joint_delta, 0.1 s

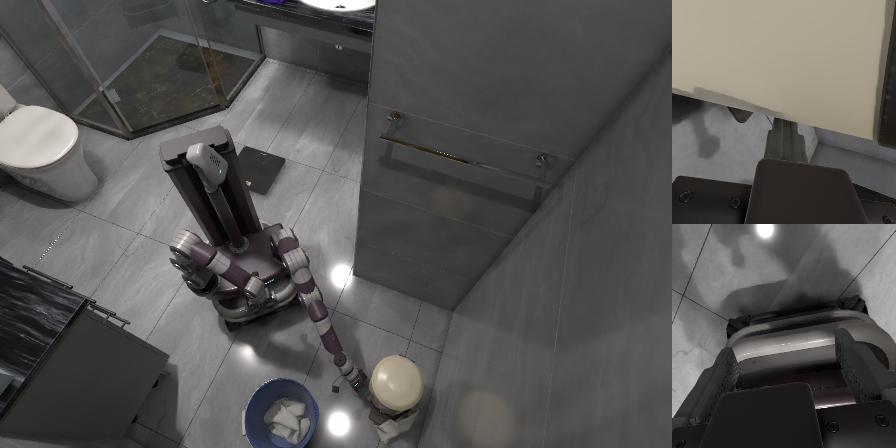R joints -42 1 9 116 0 53 42, 286 14 388, 0 0 -100, 0 -100 0, 94. L joints 4 64 54 4 -84 15 166, 747 294 165, 78 32 -54, 59 -8 80, 0. Torso joints 14. Camera 878 92 1950, -46 19 -87, 39 92 0

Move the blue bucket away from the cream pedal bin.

L503495501506504505497500
